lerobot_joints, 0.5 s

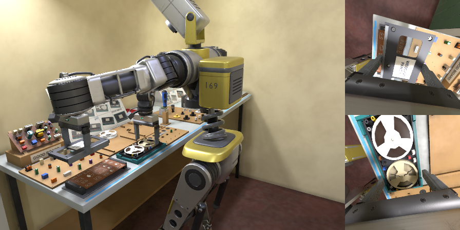R joints 88 7 -115 113 -102 67 19, 279 18 848, 0 0 -100, 100 0 0, 102. L joints 61 85 -70 124 83 -84 -51, 326 353 931, 0 0 -100, 100 0 0, 101. Torso joints 436. Base. Camera -421 881 1304, 52 -80 -30, -84 -54 -2
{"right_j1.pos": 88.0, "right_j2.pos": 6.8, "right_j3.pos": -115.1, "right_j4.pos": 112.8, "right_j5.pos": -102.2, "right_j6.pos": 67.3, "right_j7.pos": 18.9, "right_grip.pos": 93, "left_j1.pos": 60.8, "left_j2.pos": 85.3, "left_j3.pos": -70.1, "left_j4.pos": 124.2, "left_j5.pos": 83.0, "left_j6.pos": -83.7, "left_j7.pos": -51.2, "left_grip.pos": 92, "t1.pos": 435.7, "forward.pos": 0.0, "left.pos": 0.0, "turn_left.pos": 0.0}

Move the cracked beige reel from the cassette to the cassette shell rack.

{"right_j1.pos": 86.9, "right_j2.pos": 6.4, "right_j3.pos": -116.2, "right_j4.pos": 112.0, "right_j5.pos": -103.7, "right_j6.pos": 66.7, "right_j7.pos": 19.3, "right_grip.pos": 93, "left_j1.pos": 60.8, "left_j2.pos": 85.3, "left_j3.pos": -70.1, "left_j4.pos": 124.2, "left_j5.pos": 83.0, "left_j6.pos": -83.7, "left_j7.pos": -51.2, "left_grip.pos": 86, "t1.pos": 435.7, "forward.pos": 0.0, "left.pos": 0.0, "turn_left.pos": 0.0}
